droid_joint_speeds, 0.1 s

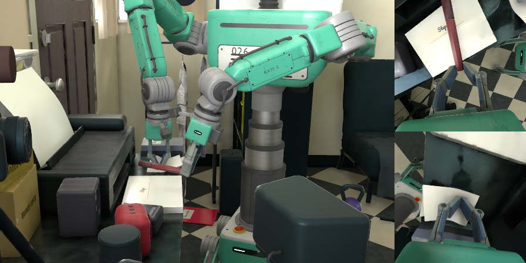R joints 123 7 21 107 -50 -27 26, 468 -195 13, 0 0 -100, 45 -89 0, 0. L joints 99 0 60 59 -56 -53 -36, 615 -46 71, 6 -31 -95, -99 -11 -2, 16. Torso joints 229. Base. Camera 1575 359 448, -90 -36 -26, -37 93 1

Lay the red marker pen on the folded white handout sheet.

[0.01, 0.00, 0.00, 0.01, 0.00, 0.00, 0.00, 1.00, 0.29, 0.54, -0.10, 1.30, -0.42, 0.41, 0.71, 1.00, -0.001, 0.000, 0.000, 0.00]
